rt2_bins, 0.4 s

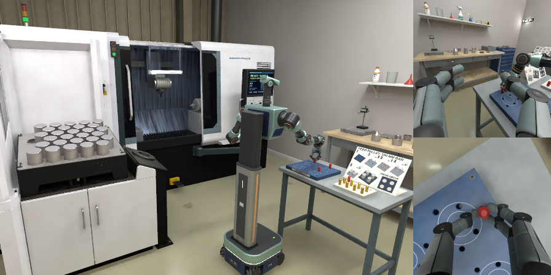R 693 -101 71, 24 24 -94, 81 -58 5, 10, tips 0 -14 145, 12 16 146, -12 11 146. L 558 203 328, 80 -59 0, -59 -80 -1, 66, tips 0 42 145, 12 -41 147, -12 -41 147. Base. Camera -1686 -1492 926, 59 77 -25, 80 -60 2

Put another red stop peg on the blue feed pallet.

0 128 128 127 128 128 128 255 128 128 128 128 128 128 128 128 128 128 128 128 128 128 128 120 128 128 128 128 128 128 128 128 128 128 128 128
